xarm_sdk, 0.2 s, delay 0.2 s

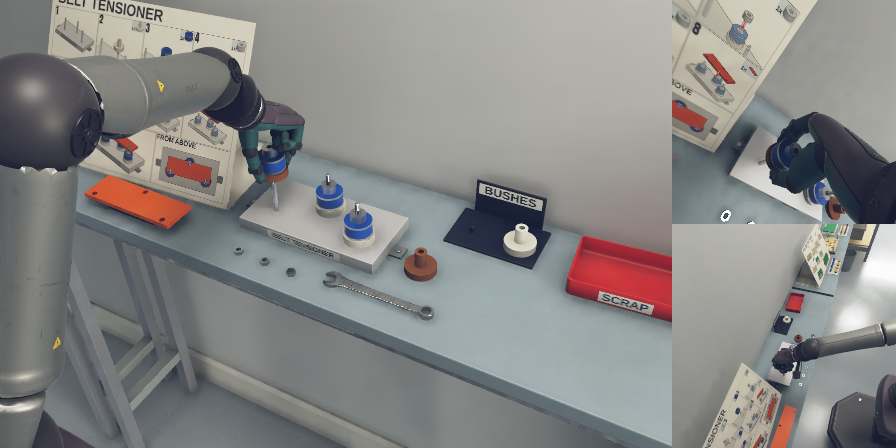R 620 79 990, 0 0 -100, 100 1 0, 38, tips 15 19 124, 23 71 125, 6 73 125, -10 42 56, -22 42 51. Base. Camera -100 -523 1641, 64 43 -64, 52 -85 -6
arm.set_servo_cartesian([619.8, 78.7, 989.9, 180.0, 0.0, 90.7])
arm.set_gripper_position(340)
arm.move_thumb(14.6, 18.5, 124.3)
arm.move_index(23.4, 71.2, 125.2)
arm.move_middle(5.6, 72.6, 125.3)
arm.move_ring(-9.9, 42.0, 56.5)
arm.move_little(-22.0, 41.6, 51.2)
base.move(0.0, 0.0, 0.0)

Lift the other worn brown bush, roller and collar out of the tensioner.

arm.set_servo_cartesian([619.8, 79.4, 997.7, 180.0, 0.0, 90.8])
arm.set_gripper_position(207)
arm.move_thumb(16.9, 49.2, 115.4)
arm.move_index(21.7, 57.2, 121.2)
arm.move_middle(5.6, 57.4, 120.2)
arm.move_ring(-10.0, 42.5, 56.0)
arm.move_little(-21.6, 41.4, 51.1)
base.move(0.0, -0.1, 0.0)
